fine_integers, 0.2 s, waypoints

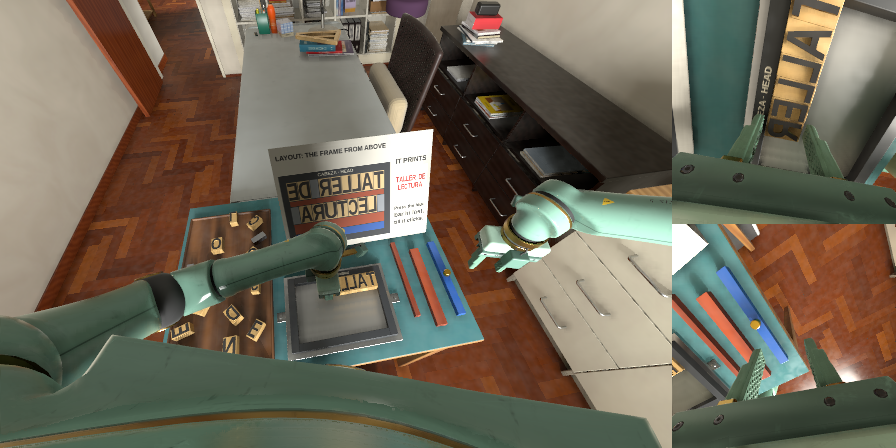R 404 -300 130, 0 0 -100, 0 -100 0, 50. L 340 64 38, 0 0 -100, -95 -30 0, 49. Base. Camera 114 9 654, 56 8 -83, 13 -99 0
40415,-29966,12978,31414,-5,-9,4958,33995,6362,3765,-25315,18560,-20,4901,0,0,0

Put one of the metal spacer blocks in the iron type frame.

40416,-29954,12981,31413,-4,-10,4958,33929,6339,4427,-25311,18559,-23,4901,8,10,0
